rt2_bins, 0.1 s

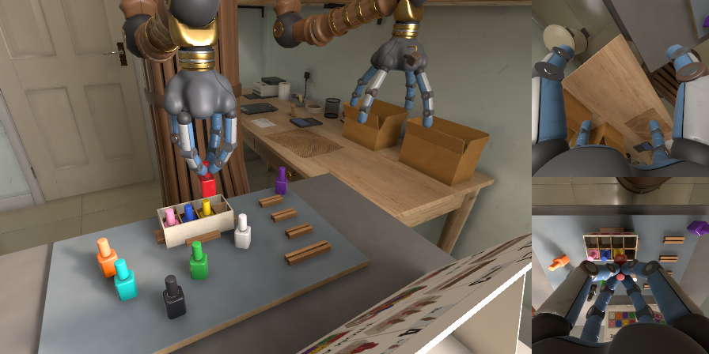R 533 -295 178, 0 -1 -100, 82 57 0, 11, tips 0 -15 179, 15 0 178, 0 15 179, -15 0 179. L 599 222 218, 0 -1 -100, 0 -100 1, 195, tips 0 110 179, 110 0 179, 0 -110 179, -110 0 179. Camera 1020 -528 445, -68 54 -49, 61 79 2

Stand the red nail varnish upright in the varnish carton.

0 130 134 124 128 128 128 255 128 128 128 128 128 128 128 128 128 128 128 128 128 128 128 128 128 128 0 128 128 128 128 128 128 128 128 128 128 128 128
